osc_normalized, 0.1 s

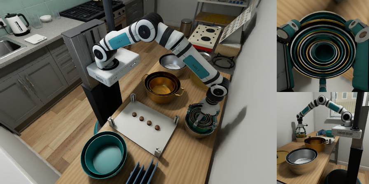R 714 87 131, -1 0 -100, 16 99 0, 141, tips 0 -79 148, 74 -24 147, 46 63 147, -46 63 147, -75 -25 147. Base. Camera 706 -472 835, -43 52 -74, 79 61 -3

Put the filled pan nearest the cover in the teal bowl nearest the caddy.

[0.002, 0.001, -0.047, 0.000, 0.000, 0.000, -0.59, 0.000, 0.000, 0.000, 0.000, 0.000, 0.000, 0.000, 0.000, 0.000, 0.000, 0.000, 0.000, 0.000, 0.000, 0.000, 0.000, 0.000, 0.000]
